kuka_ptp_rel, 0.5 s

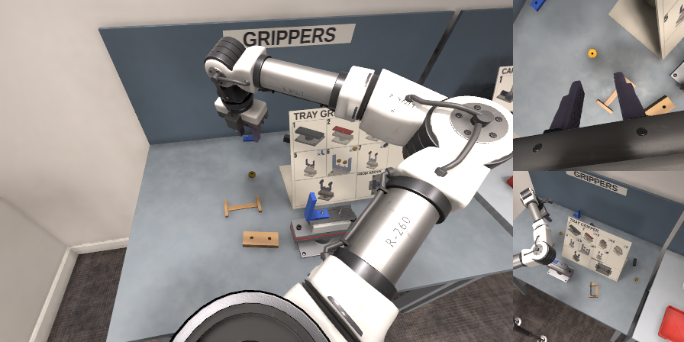R joints 57 109 -82 113 -88 90 91, 739 -19 238, 28 -16 -95, -55 -83 -2, 38. Torso joints 685. Base. Camera 249 -5 626, 67 -5 -74, -7 -100 0

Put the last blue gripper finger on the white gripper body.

PTP_REL {A1 -6.69, A2 -3.31, A3 -5.69, A4 -9.36, A5 -10.45, A6 -9.22, A7 -17.07}
